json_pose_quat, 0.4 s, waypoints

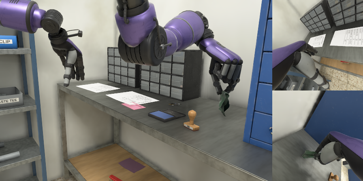R 622 -791 1004, 0 2 -100, -57 -82 -1, 0, tips 27 72 215, 28 98 217, 11 79 109, -18 76 98, -39 73 89. L 764 -25 1007, 0 0 -100, -100 0 0, 168, tips 26 19 216, 37 -182 218, 7 -183 219, -22 -184 213, -49 -181 180. Camera -349 -502 1207, 97 11 -22, 11 -99 1
{"right": {"position": [0.622, -0.791, 1.004], "rotation": [0.008, -0.954, 0.299, 0.002], "gripper": 0.000, "thumb": [0.027, 0.072, 0.215], "index": [0.028, 0.098, 0.217], "middle": [0.011, 0.079, 0.109], "ring": [-0.018, 0.076, 0.098], "little": [-0.039, 0.073, 0.089]}, "left": {"position": [0.764, -0.025, 1.007], "rotation": [0.001, 0.707, -0.707, 0.001], "gripper": 0.168, "thumb": [0.026, 0.019, 0.216], "index": [0.037, -0.182, 0.218], "middle": [0.007, -0.183, 0.219], "ring": [-0.022, -0.184, 0.213], "little": [-0.049, -0.181, 0.180]}}

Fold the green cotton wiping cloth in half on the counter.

{"right": {"position": [0.623, -0.790, 0.970], "rotation": [0.004, -0.954, 0.298, -0.001], "thumb": [0.028, 0.086, 0.210], "index": [0.031, 0.084, 0.212], "little": [-0.038, 0.073, 0.089]}, "left": {"rotation": [0.000, 0.707, -0.707, 0.000]}}
